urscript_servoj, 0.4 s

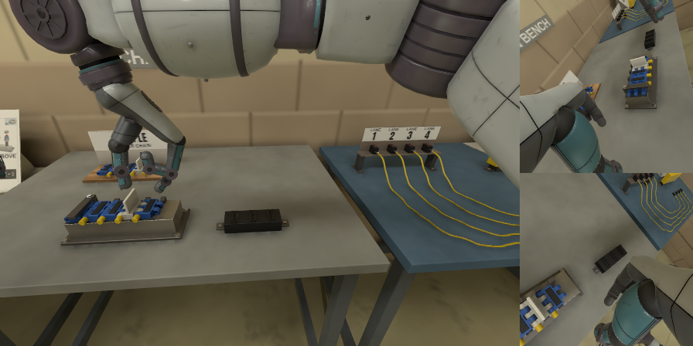R joints 150 5 -92 90 109 -105 151, 630 199 1034, -20 32 -92, 33 -87 -37, 20, tips 21 30 153, 23 86 155, 8 54 93. L joints 145 80 -94 82 119 -80 -48, 696 596 1010, 0 0 -100, -63 78 0, 43, tips 21 -14 153, 21 -101 155, 9 -54 93. Torso joints 275. Base. Camera 269 -3 1250, 87 -2 -49, -3 -100 0
servoj([2.6102, 0.0839, -1.6095, 1.5658, 1.9098, -1.8323, 2.6409]) # right
rq_move(213) # right
set_thumb([0.021, 0.030, 0.153]) # right
set_index([0.023, 0.086, 0.155]) # right
set_middle([0.008, 0.054, 0.093]) # right
servoj([2.5352, 1.3986, -1.6425, 1.4291, 2.0715, -1.3913, -0.8401]) # left
rq_move(162) # left
set_thumb([0.021, -0.014, 0.153]) # left
set_index([0.021, -0.101, 0.155]) # left
set_middle([0.009, -0.054, 0.093]) # left
set_torso([0.275])
set_base([0.000, 0.000, 0.0000])

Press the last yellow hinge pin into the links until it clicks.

servoj([2.6135, 0.0883, -1.6071, 1.5695, 1.9075, -1.8375, 2.6269]) # right
rq_move(212) # right
set_thumb([0.021, 0.031, 0.154]) # right
servoj([2.5358, 1.3989, -1.6421, 1.4303, 2.0704, -1.3922, -0.8418]) # left
set_thumb([0.021, -0.013, 0.153]) # left
set_base([0.000, 0.000, 0.0002])
